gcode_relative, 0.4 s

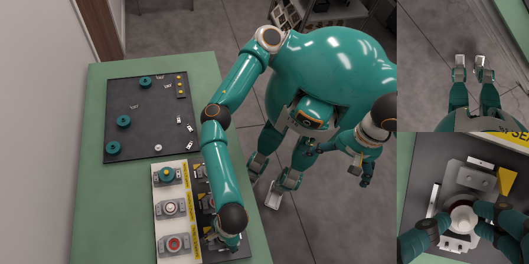R 604 -92 52, -1 -1 -100, -52 -85 1, 21, tips 0 -20 145, 12 18 146, -12 18 146. L 363 85 307, 0 0 -100, 0 -100 0, 126, tips 0 75 145, 12 -74 147, -12 -74 147. Base. Camera 779 -90 916, -47 -26 -85, -49 87 1

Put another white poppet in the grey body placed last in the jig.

T1 G91 G1 X0.0 Y0.0 Z-1.1 A0.0 B0.0 C0.0 S19.9
T1 M100 (thumb) 0.0 -4.5 0.8
T1 M100 (index) 0.0 4.3 1.0
T1 M100 (middle) 0.0 2.2 -0.3
